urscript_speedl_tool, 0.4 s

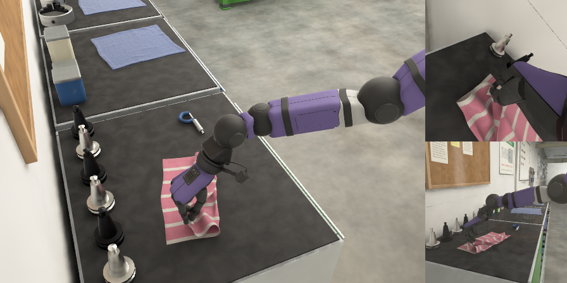R -61 740 605, 1 100 0, -89 1 -45, 0, tips 21 51 119, 21 64 123, 5 35 115, -13 48 120, -28 51 106. Base. Camera 1738, -1 64 77, 100 1 0

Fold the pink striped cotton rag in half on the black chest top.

speedl(in_tool([0.001, 0.013, 0.025, -0.01, 0.00, -0.03]), a=5)
rq_move(255)
set_thumb([0.000, 0.000, 0.000])
set_index([0.000, 0.000, 0.000])
set_middle([0.000, 0.000, 0.000])
set_ring([0.000, 0.000, 0.000])
set_little([0.000, 0.000, 0.000])
set_base([0.000, 0.000, 0.000])
